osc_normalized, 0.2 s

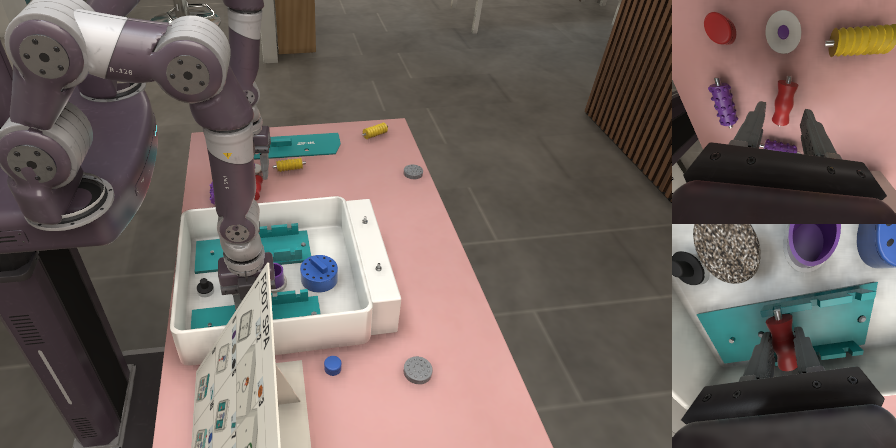R 313 -204 842, 0 0 -100, 100 3 0, 30. L 321 237 843, 0 0 -100, 99 -14 0, 50. Base. Camera 383 -887 1637, 10 75 -66, 99 -13 0

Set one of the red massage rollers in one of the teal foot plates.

[0.004, 0.000, -0.007, 0.000, 0.000, 0.000, 0.46, -0.002, -0.005, -0.031, 0.000, 0.001, -0.014, -0.06, 0.000, 0.000, 0.000]
